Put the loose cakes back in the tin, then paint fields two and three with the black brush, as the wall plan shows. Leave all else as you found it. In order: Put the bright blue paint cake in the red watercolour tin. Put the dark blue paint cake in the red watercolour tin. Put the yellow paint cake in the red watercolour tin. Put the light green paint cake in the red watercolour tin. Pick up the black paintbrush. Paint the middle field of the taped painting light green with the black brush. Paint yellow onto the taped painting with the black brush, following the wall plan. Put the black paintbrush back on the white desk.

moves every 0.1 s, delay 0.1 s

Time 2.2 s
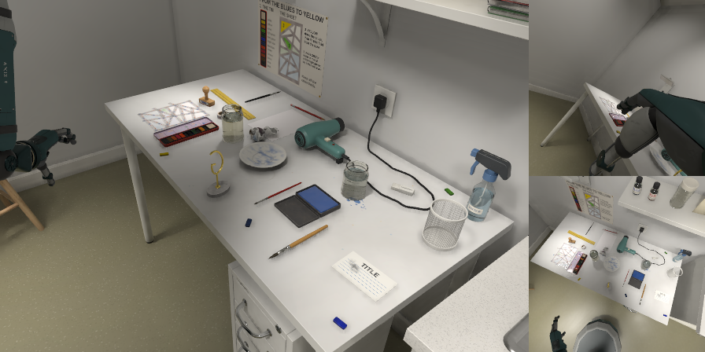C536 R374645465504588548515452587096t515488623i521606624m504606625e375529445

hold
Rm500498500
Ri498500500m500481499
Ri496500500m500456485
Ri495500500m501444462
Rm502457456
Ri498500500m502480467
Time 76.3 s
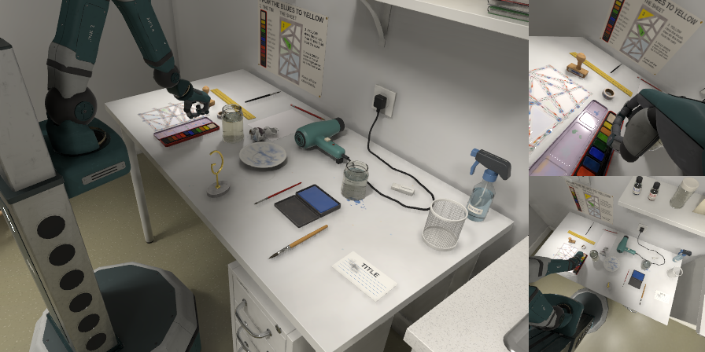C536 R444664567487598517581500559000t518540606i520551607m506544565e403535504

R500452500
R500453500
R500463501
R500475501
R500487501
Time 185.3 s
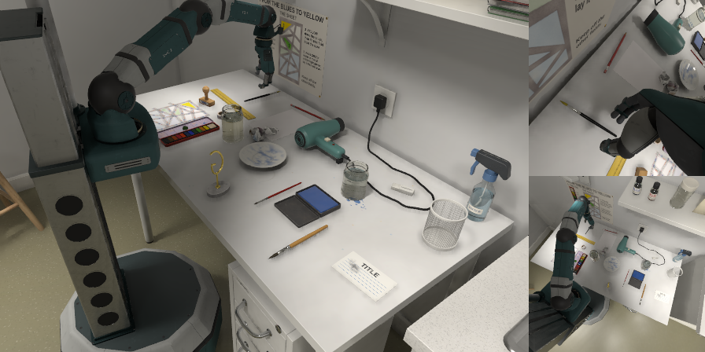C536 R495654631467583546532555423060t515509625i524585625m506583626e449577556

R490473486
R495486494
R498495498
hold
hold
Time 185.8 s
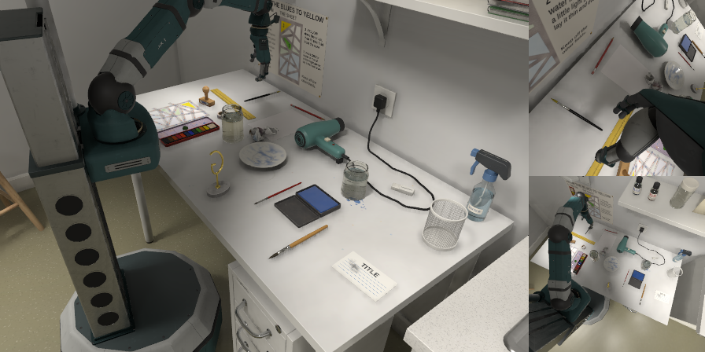C536 R493647627467583546532555423070t515504624i524589625m507590626e446569553

hold
hold
hold
hold
hold
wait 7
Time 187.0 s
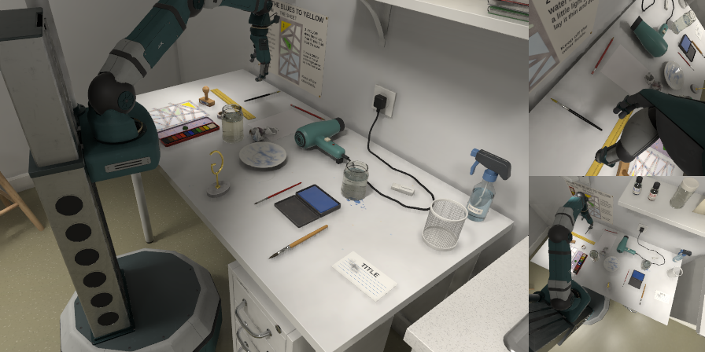C536 R493647627467583545532555423070t515504624i524589625m507590626e447569553

hold
hold
hold
hold
hold
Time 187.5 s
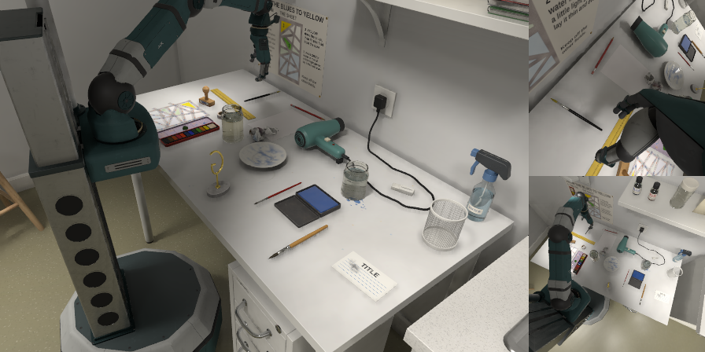C536 R493647627467583545532555423070t515504624i524589625m507590626e447569553

done
